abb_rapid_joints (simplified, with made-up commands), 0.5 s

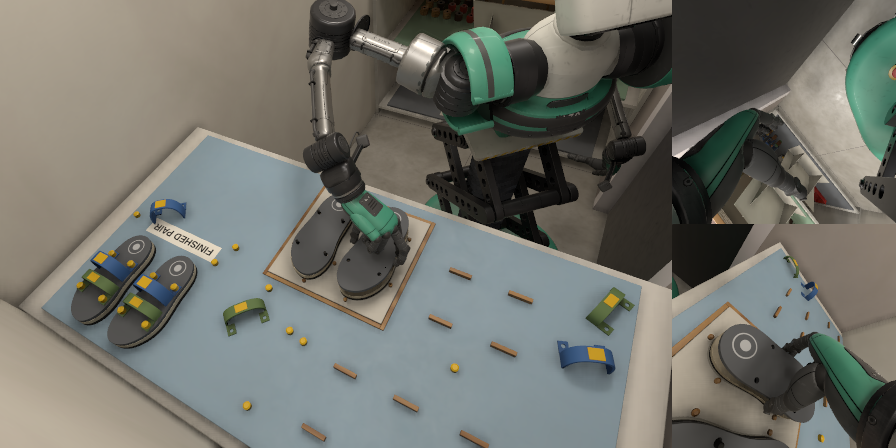R joints 87 139 -77 128 130 -56 -71, 293 -465 905, 14 -15 -98, 69 72 -1, 82, tips 15 -1 125, 24 96 127, 6 96 125, -10 43 56, -22 42 51. L joints -52 15 0 137 -6 -102 59, 12 275 603, -77 -19 -61, -26 -78 57, 96, tips 15 12 123, 21 -106 124, 4 -106 125, -13 -107 122, -28 -104 102. Torso joints 160. Base. Camera 705 -572 1596, -58 5 -81, 23 97 -10
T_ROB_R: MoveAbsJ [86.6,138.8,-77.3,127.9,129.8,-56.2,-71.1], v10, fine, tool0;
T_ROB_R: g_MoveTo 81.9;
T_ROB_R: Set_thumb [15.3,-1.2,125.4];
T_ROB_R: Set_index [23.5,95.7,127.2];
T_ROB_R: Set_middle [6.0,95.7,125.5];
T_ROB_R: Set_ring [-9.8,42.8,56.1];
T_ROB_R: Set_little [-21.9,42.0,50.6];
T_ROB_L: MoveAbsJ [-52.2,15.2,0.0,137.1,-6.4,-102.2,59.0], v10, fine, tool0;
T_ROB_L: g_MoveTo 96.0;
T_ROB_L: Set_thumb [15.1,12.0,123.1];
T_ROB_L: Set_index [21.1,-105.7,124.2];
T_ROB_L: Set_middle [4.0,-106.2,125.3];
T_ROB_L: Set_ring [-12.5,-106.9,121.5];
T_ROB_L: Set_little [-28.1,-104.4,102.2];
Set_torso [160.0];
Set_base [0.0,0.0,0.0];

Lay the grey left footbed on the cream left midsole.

T_ROB_R: MoveAbsJ [86.5,138.6,-78.7,128.2,129.2,-55.0,-71.6], v20, fine, tool0;
T_ROB_R: g_MoveTo 66.7;
T_ROB_R: Set_thumb [14.5,16.2,126.5];
T_ROB_R: Set_index [23.3,91.5,128.0];
T_ROB_R: Set_middle [6.0,81.1,124.2];
T_ROB_R: Set_ring [-10.0,43.0,56.0];
T_ROB_R: Set_little [-21.4,41.6,50.8];
Set_base [0.1,0.0,0.0];
